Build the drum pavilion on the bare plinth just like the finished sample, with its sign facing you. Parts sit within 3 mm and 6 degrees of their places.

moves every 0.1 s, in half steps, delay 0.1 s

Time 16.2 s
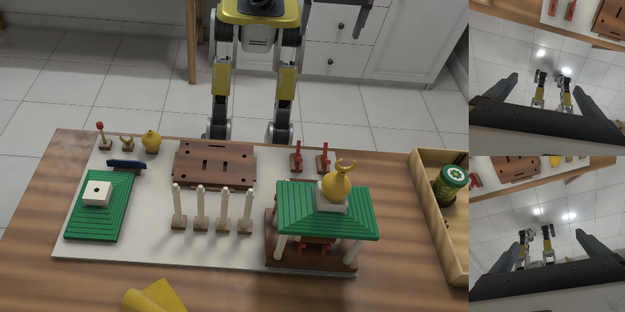C549 R481596452500600500400500504110e422573478 L560608444500600500400500504110e628558469

hold
B504500500
B514500500
B527500500
B540500500
B550500500
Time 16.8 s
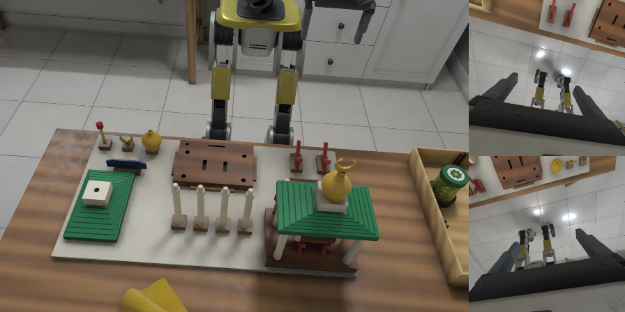C549 R481596442500600500400500504110e422573467 L560608434500600500400500504110e627558458

B557500500
B561500500
B561500500
B557500499
B550500499
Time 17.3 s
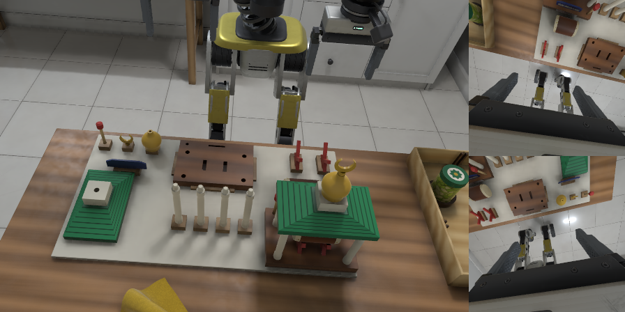C549 R480596409500600500400500504110e420573435 L558608401500600500400500504110e626558426

B541500500
B530500500
B516500500
hold
hold
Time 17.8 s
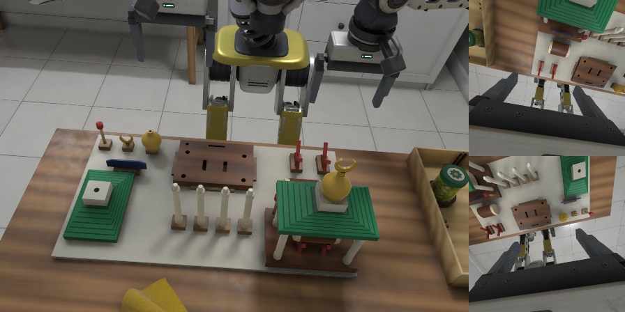C549 R479596395500600500400500504110e420573421 L558608387500600500400500504110e625558412

hold
hold
hold
hold
R497504500500504500500
R493510499500508500493e491494511
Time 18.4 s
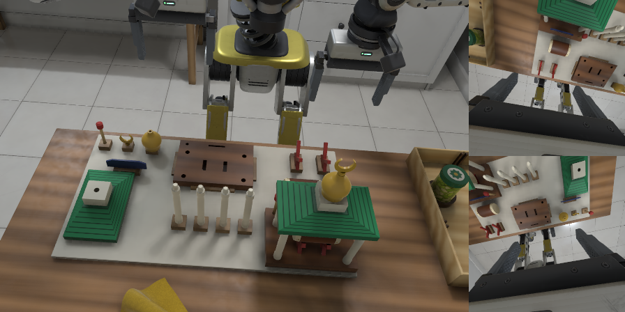C549 R479596396500600500400500504110e420573422 L558608387500600500400500504110e625558412

R489518498500516500500e484490518
R486524498500522500488e480490523
R481532494500528500500e479492527
R478536495500532500492e478496529
R478536495500534500500
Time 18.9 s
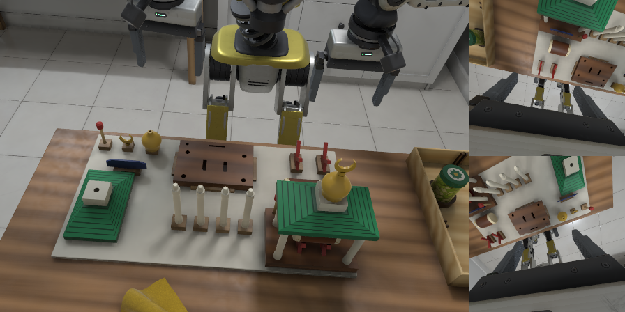C549 R475603395500600500403500524088e415571428 L558608387500600500400500504110e625559412

R477536493500534500494
R477538493500532500500
R477536493500532500492
R477538493500534500500
R477538493500534500493
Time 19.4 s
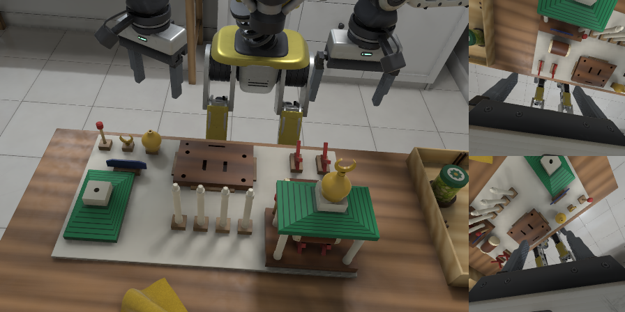C549 R469613393500600500415500553075e411575433 L558608387500600500400500504110e625559412

R477538493500532500500
R477538493500532500493
R477538493500534500500
R477538493499534502493
R477538493499532502500e490504518
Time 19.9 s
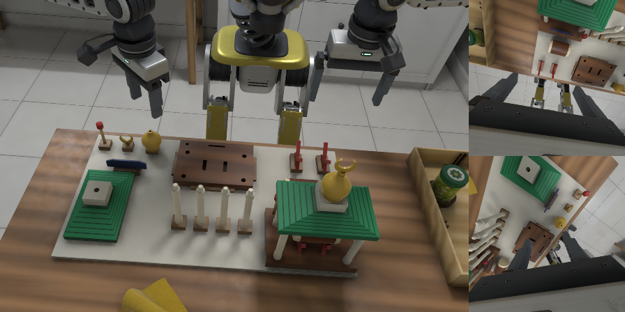C549 R462623391500600501437500577053e408580437 L558608387500600500400500504110e625559412

R477536493498532499493
R478534492498534499500
R477538493500534500493
R477538493500532500500
R477538493500532500493
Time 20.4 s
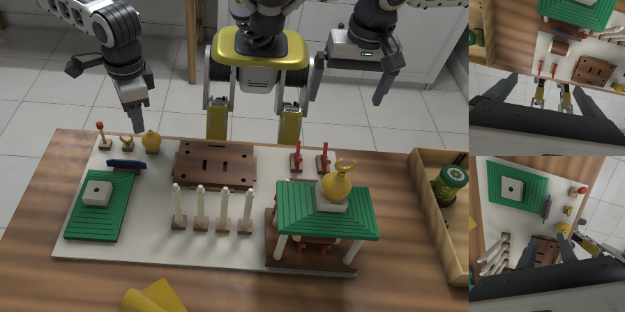C549 R456634390500600500464500593040e405582441 L558608387500600500400500504110e625559412

R477536493500534500500
R478536495500534500494
R480538493500530500500
R481540494500528500500
R484540497500522500500
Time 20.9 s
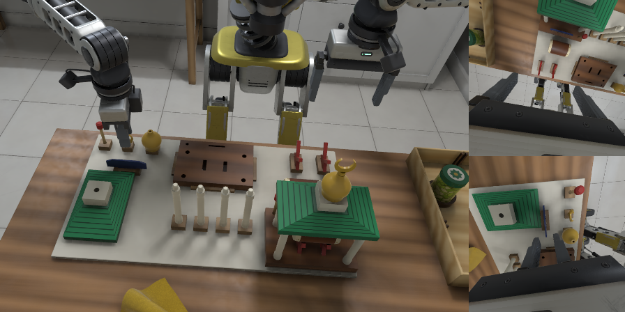C549 R450644388500600500494500600027e404585443 L558608387500600500400500504110e625559412

R488540495499514502500
R494538498499506502500
R500532500500502500503
R500522500
R500512500500500500495
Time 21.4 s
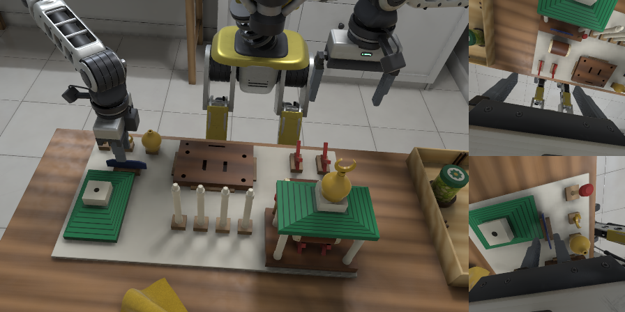C549 R448654387500600500504500600030e405588443 L558608387500600500400500504110e625559412

R500506500
hold
R500500500500500500505
hold
hold
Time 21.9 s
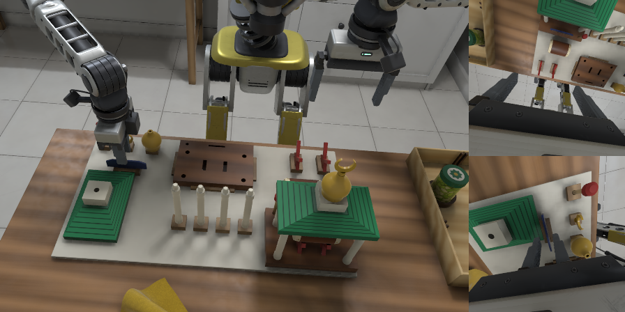C549 R448655387500600500504500600025e405588443 L558608387500600500400500504110e625559412

hold
R500502500
R500506500
R500512500500500500503
R502516501500500500496
R502518501
R500520500500500500494
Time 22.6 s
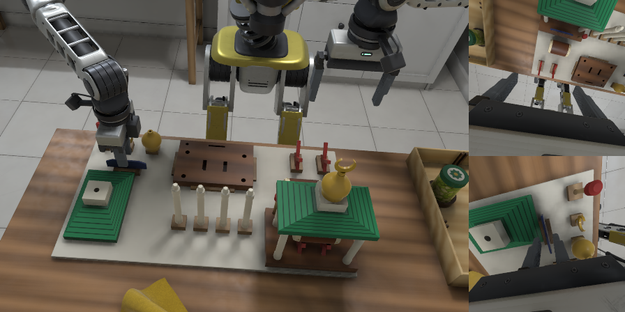C549 R448659387500600500504500600025e405589443 L558608387500600500400500504110e625559412

R500520500500500500504
R501518498500500500490
R501514498
R500508500
R499504502
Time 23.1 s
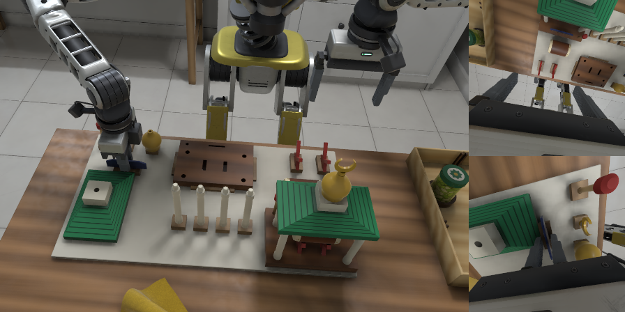C549 R448663387500600500504500600018e405591442 L558608387500600500400500504110e625559412

hold
R500500500
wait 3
R500500500500500500483
hold
hold
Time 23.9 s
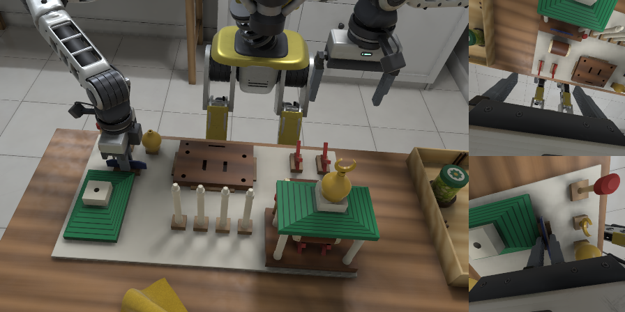C549 R448663387500600500504500600003e405591442 L558608387500600500400500504110e625559412

hold
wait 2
R500496500
R501492498
R501488498
R503482500
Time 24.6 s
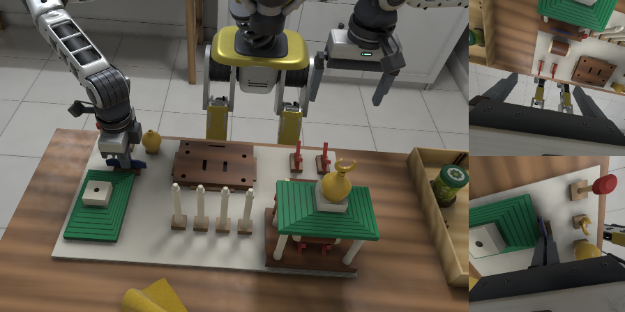C549 R448661387500600500504500600003e405590442 L558608387500600500400500504110e625559412

R504474501
R507468501
R519464503
R531464503
R548470502
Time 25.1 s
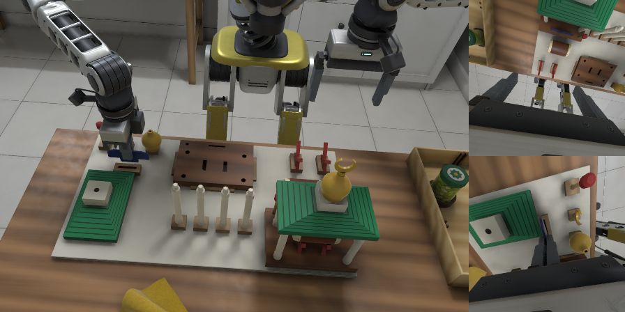C549 R453653388500600500504500600003e406588441 L558608387500600500400500504110e625559412

R561478505
R573488510
R579496512e530498452
R581500519
R579500528
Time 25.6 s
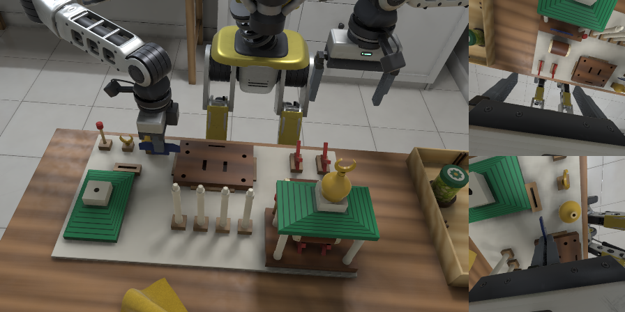C549 R472650391500600500504500600003e412588430 L558608387500600500400500504110e625559412

R577502537
R575504541
R571504543
R567504542
R555508534
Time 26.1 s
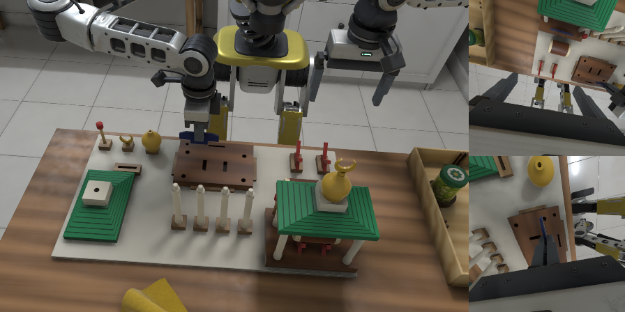C549 R493650401500600500504500600003e423591419 L558608387500600500400500504110e625559412

R542516525e531506474
R525520514
R513518506
R503516503
R500512500
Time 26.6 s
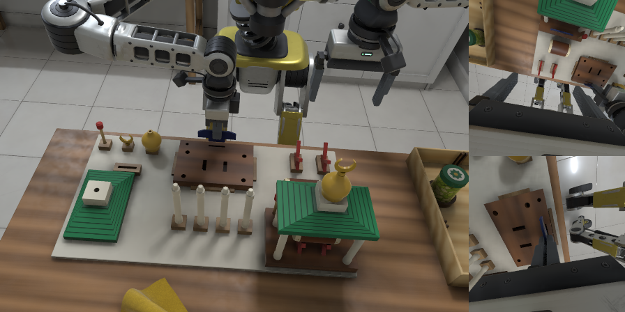C549 R499655405500600500504500600003e428593415 L558608387500600500400500504110e625559412

hold
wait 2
R500502500
hold
R500506500
R500508500
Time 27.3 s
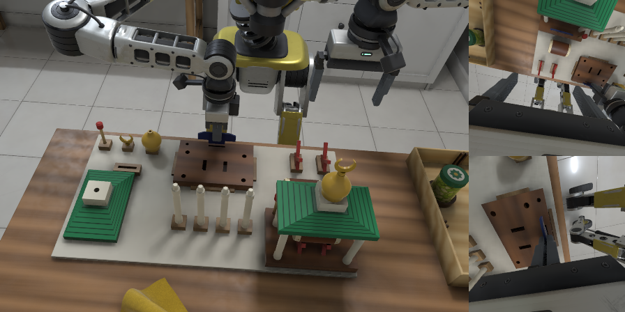C549 R499656405500600500504500600003e428594415 L558608387500600500400500504110e625559412

R500508500
R500508500
R500508500
R500506497
R500504497
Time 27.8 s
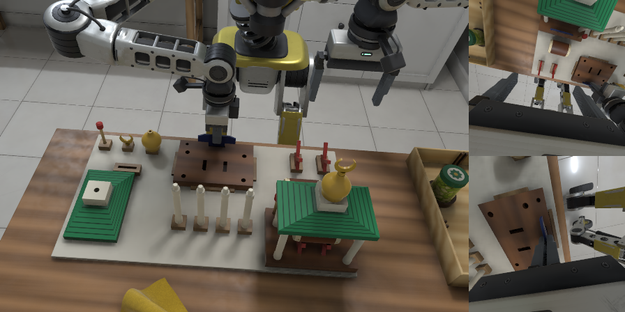C549 R499658405500600501504499600003e428595415 L558608387500600500400500504110e625559412

R500504500
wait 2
R502502501
R500500503
R500500503500500500500
R500502503
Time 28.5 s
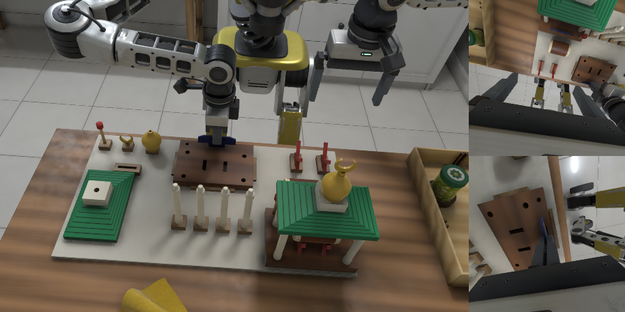C549 R499659405500600500504500600003e428595415 L558608387500600500400500504110e625560412

R500504503
R500506500
hold
R499504502
hold
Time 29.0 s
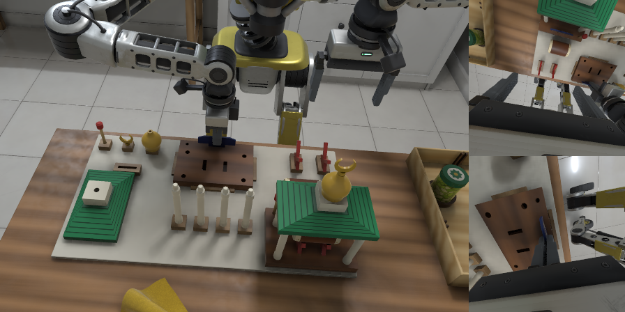C549 R499660405500600500504500600003e428596415 L558608387500600500400500504110e625559412

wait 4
R500500503
hold
hold
R502502501
R502504501
R500506500
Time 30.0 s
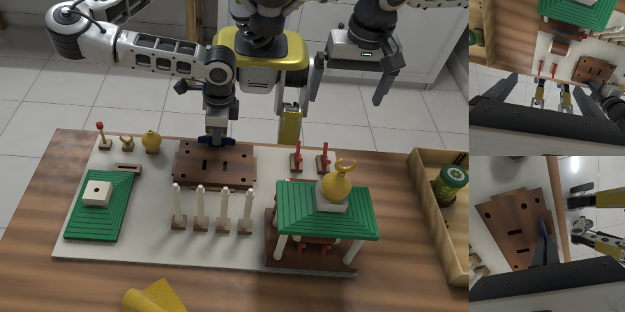C549 R499660406500600500504500600003e428596415 L558608387500600500400500504110e625559412

R500506500
R499508502
R500508503
R500508503
R500508503
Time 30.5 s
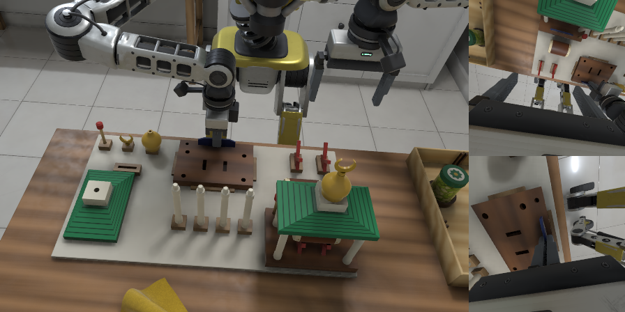C549 R499662406500600500504500600003e428597415 L558608387500600500400500504110e625559412

hold
R499510502
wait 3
R499508502
R499504502
R499502502
R499500502
R500498500
R500496500
R500494500
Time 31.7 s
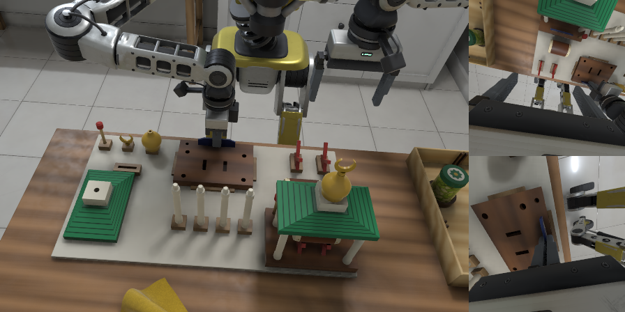C549 R499661406500600500504500600003e428597415 L558608387500600500400500504110e625560412

hold
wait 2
R500502500
R500504500
R500504500
R500504500
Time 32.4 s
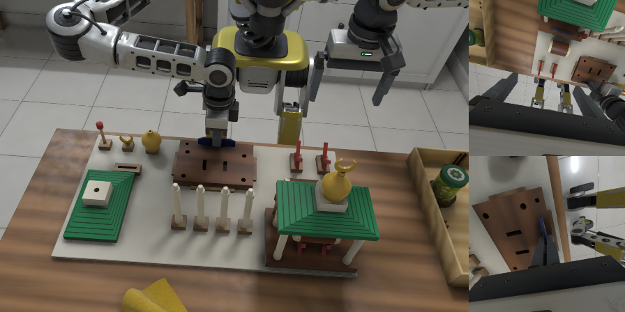C549 R499661406500600500504500600003e428597415 L558608387500600500400500504110e625559412

R498504499
R500504497
hold
hold
R498504499499502502514
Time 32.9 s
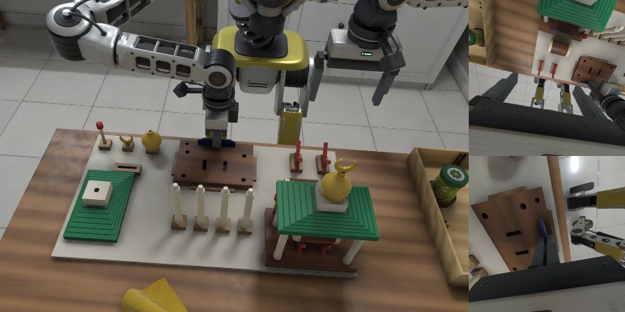C549 R499662405500600501503499600003e428597415 L558608387500600500400500504110e625559412

R498504499499502502513
R500504500500500500500
hold
hold
hold
R500494500
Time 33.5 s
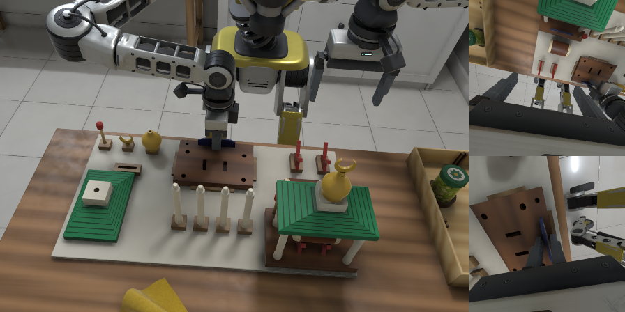C549 R499662405500600500504500600016e428597415 L558608387500600500400500504110e625559412

R500490500
R500482500
R500472500
R494460500
R489450501
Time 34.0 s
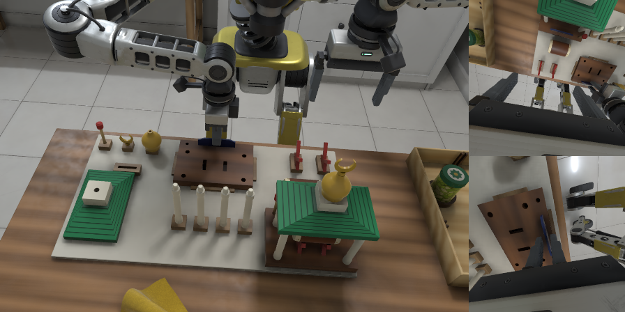C549 R498656405500600500504500600016e427594415 L558608387500600500400500504110e625559412

R479444497
R466442497500500500505
R452450498
R438460499
R423476500
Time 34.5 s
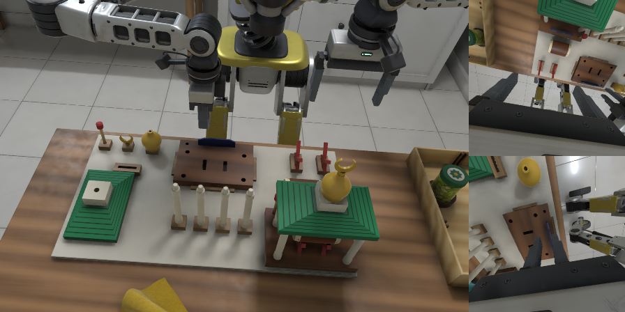C549 R487642405500600500504500600021e417587424 L558608387500600500400500504110e625560412

R413490499e440486575
R408496500
R408498500502500501504
R407498501
R405500500499500502504
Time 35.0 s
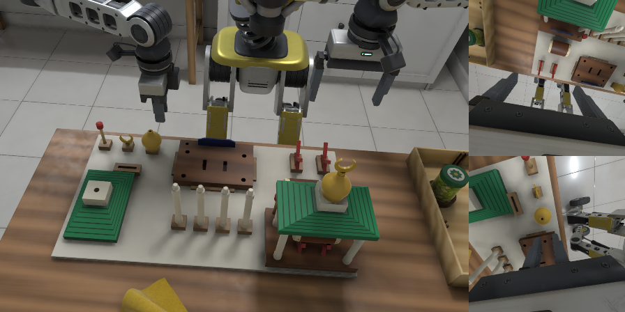C549 R463640405500600500504500600025e403585446 L558608387500600500400500504110e625560413

R405500500
R407500501
R411500500
R419504499502500501503
R436508501
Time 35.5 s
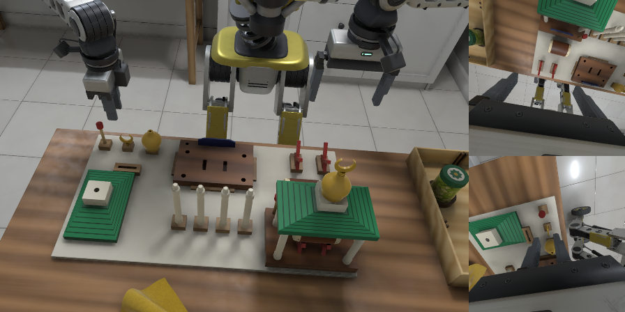C549 R438640405500600500504500600030e398585466 L558608387500600500400500504110e625560413

R455512501
R476512500
R490510499
hold
R500502500
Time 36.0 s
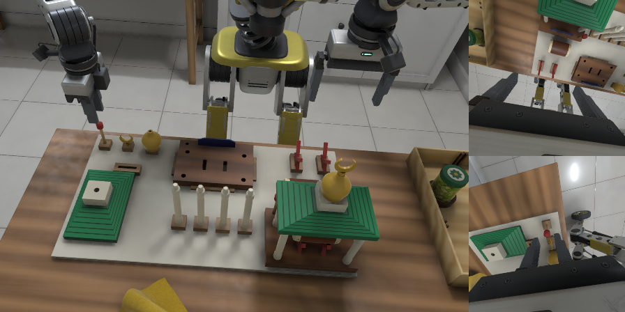C549 R431643405500600500504500600030e398585469 L558608387500600500400500504110e625560413

hold
hold
L497508503500500500495
L495520506500500500479
L491538511
L485554514500500500480
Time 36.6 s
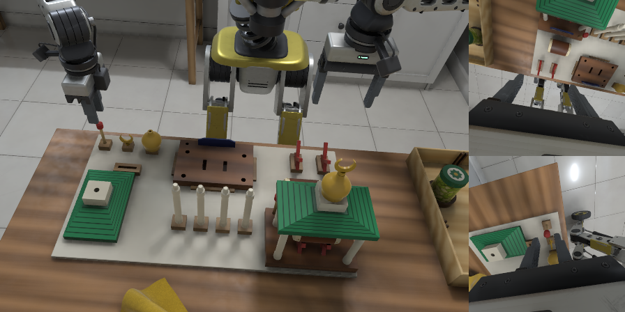C549 R431643406500600500504500600030e398585469 L557612389500600500400500504089e625561412

L480570517e490518484
L476580519500500500479
L475582520
L475580520500500500485
L479576519
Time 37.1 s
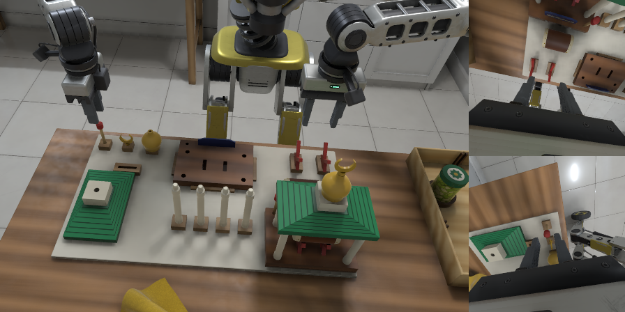C549 R431643406500600500504500600030e398584469 L550633394500600500400500504033e621569406

L483572517499500502493
L488564511
L492556506e489522491
L496546505
L499534502
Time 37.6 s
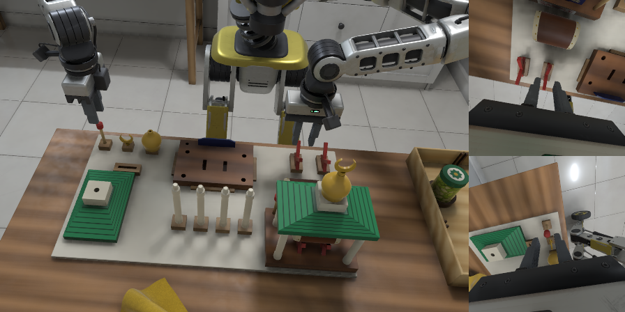C549 R431643405500600500504500600030e398584469 L547650397500600499400500504026e617576403

L500524500
L501516498
hold
hold
hold
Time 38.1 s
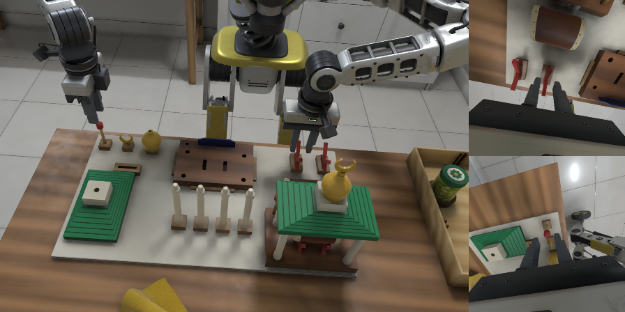C549 R431643406500600500504500600030e398584469 L547654396500600499400500504026e617579403

L500504500
L500508500500500500503
L500516503
L500522503500500500494
L502524501
L502526501
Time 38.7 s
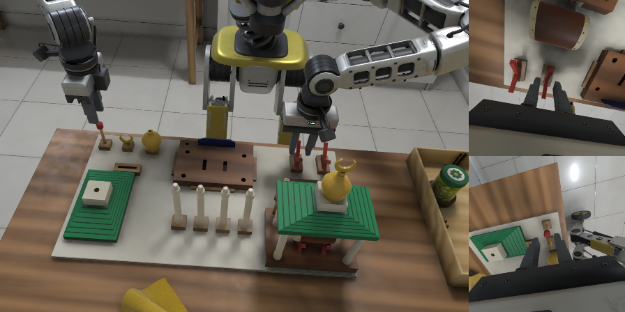C549 R431643406500600500504500600030e398584469 L547658397500600499400500504022e616581402

L502526501
L500524500
L500518500
L500512500500500500503
hold
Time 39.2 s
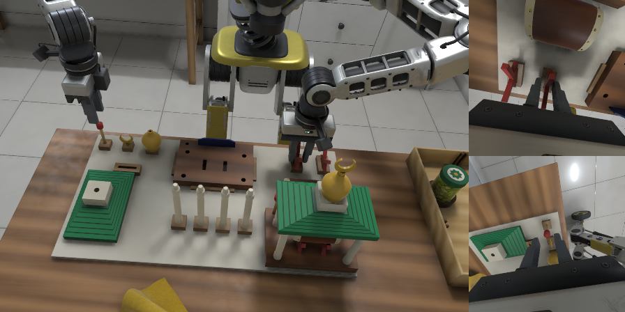C549 R431643406500600500504500600030e398584469 L548664397500600500400500504022e615584402

L500500500500500500495
hold
hold
L500500500
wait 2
L500500500500500500480
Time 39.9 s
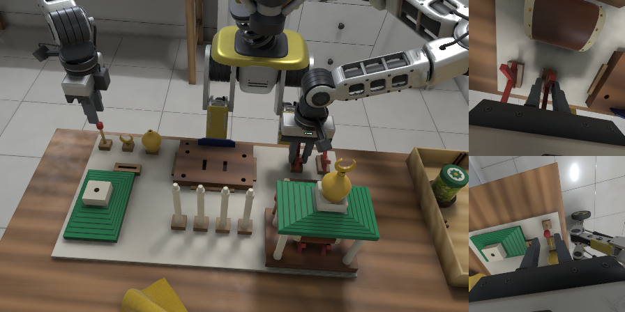C549 R431643406500600500504500600030e398584469 L548664397500600499400500503021e615584402

hold
hold
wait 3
L500496500
L500492500
L500486500
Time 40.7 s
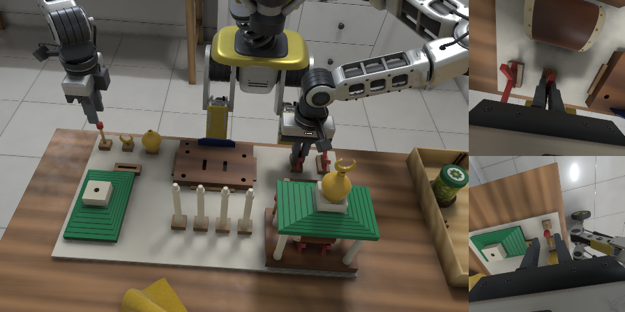C549 R431643406500600500504500600030e398584469 L548663397500600500400500504007e616584402

L500482500
L494474498
L487468497
L475464495
L465464491
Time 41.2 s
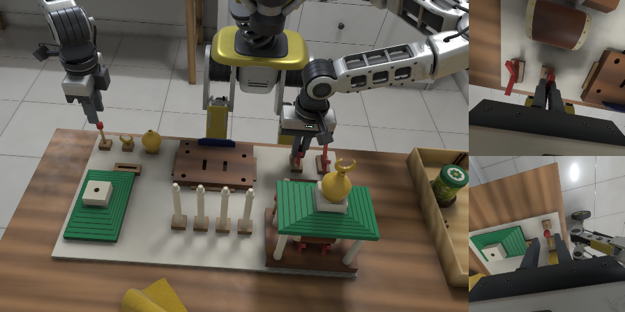C549 R431643406500600500504500600030e398584469 L546657397500600499400500503007e614580401

L450470491
L433478489e435486478
L417486489
L408494490
L404500492
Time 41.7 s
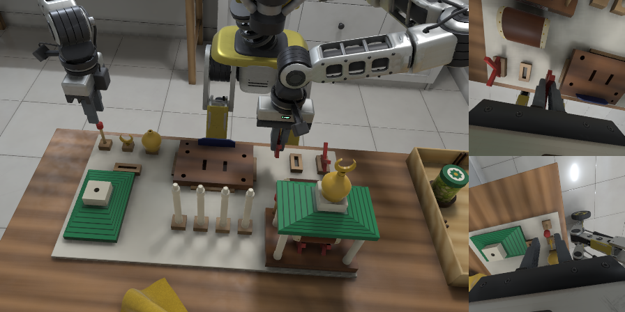C549 R431643406500600500504500600030e398584469 L528650394500600500400500503007e595578396

L404502489
L403500487
L404502489
L416506491
L433510492499502502500
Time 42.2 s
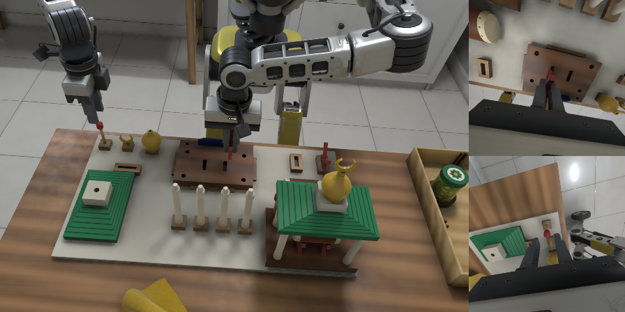C549 R431643406500600500504500600030e398584469 L502651391500600500400500503007e570582396

L454516495
L473522498
L487524500
L494522500
L498516499
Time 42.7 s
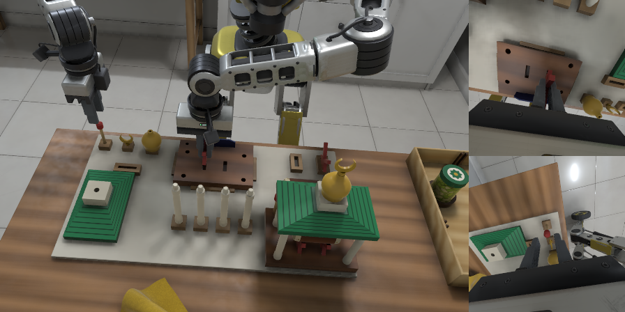C549 R431643406500600500504500600030e398584469 L492656390500600500400500504007e563586398

L500512500
L500508500
L500504500
L500502500
hold
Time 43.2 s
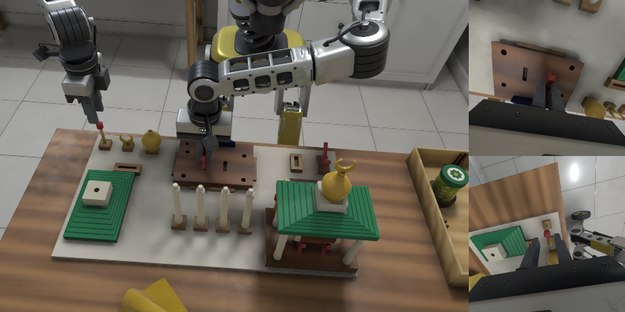C549 R431643406500600500504500600030e398584469 L492658390500600500400500504007e562587398

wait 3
L501502498
L501504498
L500506500
L498506499
L500506500
